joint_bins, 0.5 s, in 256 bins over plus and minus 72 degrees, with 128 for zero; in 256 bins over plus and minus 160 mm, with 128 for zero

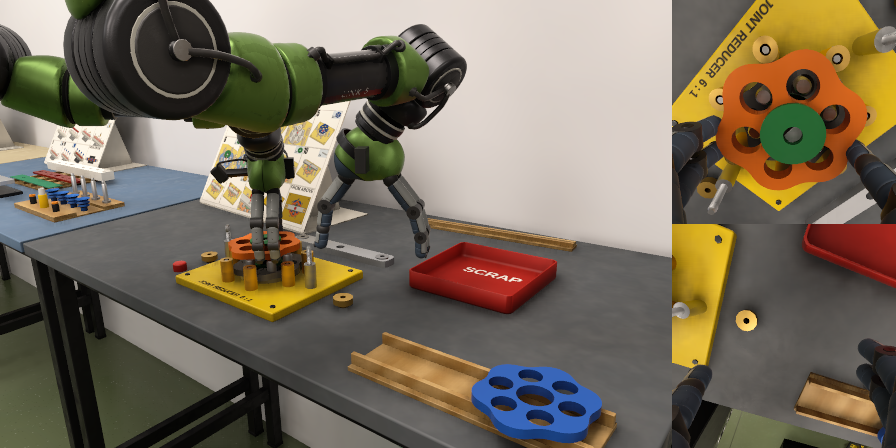R joints 6 1 92 37 -111 67, 435 -196 962, 0 1 -100, 42 -91 -1, 123, tips 0 -71 146, 12 69 146, -12 69 147. L joints -40 3 82 -40 -80 -94, 439 9 922, 0 0 -100, 77 64 0, 100, tips 0 59 146, 12 -58 147, -12 -56 147. Torso joints 843. Base. Camera -124 -647 1202, 71 65 -29, 67 -74 -4

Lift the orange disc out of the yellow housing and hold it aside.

113 127 130 132 137 141 248 128 128 128 128 128 128 128 128 128 143 123 140 131 132 112 172 128 128 128 128 128 128 128 128 128 128 128 128 128
